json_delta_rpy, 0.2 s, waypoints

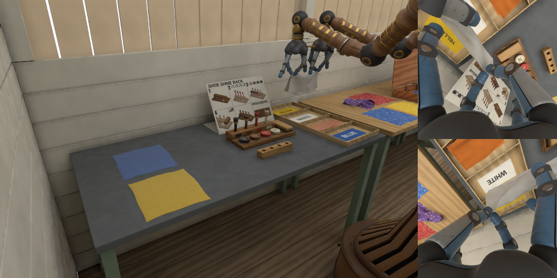R 740 -49 317, 0 0 -100, 96 27 0, 0, tips 0 3 177, 115 0 177, 0 21 176, -116 0 177. L 748 156 318, 0 0 -100, -99 -16 0, 0, tips 0 9 177, 115 0 177, 0 -10 177, -124 0 174. Base. Camera -369 1371 640, 78 -45 -42, -51 -86 -1

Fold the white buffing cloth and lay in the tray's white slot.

{"right": {"position": {"x": 3.2, "y": -1.5, "z": -3.9}, "thumb": {"thumb_x": 0.0, "thumb_y": 4.8, "thumb_z": -2.8}, "index": {"index_x": 0.3, "index_y": 0.0, "index_z": -0.1}, "middle": {"middle_x": -0.1, "middle_y": -6.3, "middle_z": -3.1}, "ring": {"ring_x": -0.7, "ring_y": 0.0, "ring_z": -0.7}}, "left": {"position": {"x": 3.2, "y": -1.6, "z": -3.8}, "thumb": {"thumb_x": 0.0, "thumb_y": -6.2, "thumb_z": -3.5}, "index": {"index_x": 0.4, "index_y": 0.0, "index_z": 0.3}, "middle": {"middle_x": -0.2, "middle_y": 8.8, "middle_z": -5.5}, "ring": {"ring_x": -5.6, "ring_y": 0.0, "ring_z": -3.9}}, "base": {"forward": 0.1, "left": 0.1, "turn_left": 0.0}}
